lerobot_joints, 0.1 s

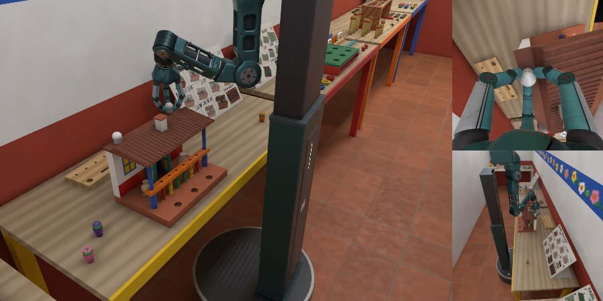R joints -39 -8 128 -44 -111 -112, 309 93 236, 0 0 -100, -67 74 -1, 23, tips 0 -19 152, 18 10 152, -17 10 152. Torso joints 836. Base. Camera -396 1035 774, 39 -76 -53, -89 -46 0
{"j1.pos": -39.2, "j2.pos": -8.0, "j3.pos": 127.8, "j4.pos": -43.7, "j5.pos": -110.6, "j6.pos": -112.2, "grip.pos": 15, "thumb_x.pos": 0.0, "thumb_y.pos": -19.3, "thumb_z.pos": 152.4, "index_x.pos": 17.9, "index_y.pos": 10.3, "index_z.pos": 152.2, "middle_x.pos": -16.6, "middle_y.pos": 9.6, "middle_z.pos": 152.4, "t1.pos": 835.7, "forward.pos": 0.0, "left.pos": 0.0, "turn_left.pos": 0.0}

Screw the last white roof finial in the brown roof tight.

{"j1.pos": -39.3, "j2.pos": -7.6, "j3.pos": 127.6, "j4.pos": -44.0, "j5.pos": -112.0, "j6.pos": -111.1, "grip.pos": 15, "thumb_x.pos": 0.0, "thumb_y.pos": -20.3, "thumb_z.pos": 152.4, "index_x.pos": 18.0, "index_y.pos": 10.4, "index_z.pos": 152.2, "middle_x.pos": -17.1, "middle_y.pos": 10.1, "middle_z.pos": 152.9, "t1.pos": 835.7, "forward.pos": -0.1, "left.pos": 0.0, "turn_left.pos": 0.0}
